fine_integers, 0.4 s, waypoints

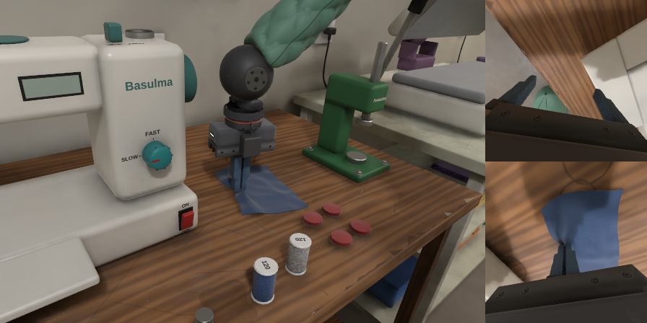R 481 -572 17, 0 0 -100, -86 -51 0, 3. L 751 -29 129, 0 0 -100, 0 -100 0, 110. Camera 420 -18 348, 9 -89 -45, -99 -13 6
48065,-57168,1690,-27308,15479,-32,251,75067,-2893,12864,-31391,-7,35,11000

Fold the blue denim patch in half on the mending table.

47146,-57792,5690,-27351,15506,5,297,75038,-2869,12846,-31400,-14,16,11000
